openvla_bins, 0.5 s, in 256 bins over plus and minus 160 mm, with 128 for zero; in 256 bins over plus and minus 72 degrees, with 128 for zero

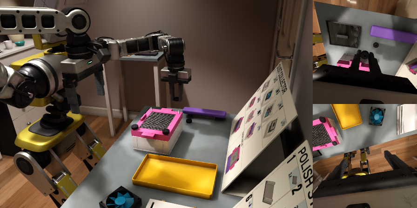R -184 -12 725, 6 90 43, -36 42 -83, 110. L 82 -26 1078, 6 90 42, 91 13 -39, 23. Base. Camera 1351, -6 -90 -43

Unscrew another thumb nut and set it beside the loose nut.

128 128 128 128 128 128 255 132 177 154 128 128 128 45 128 128 128
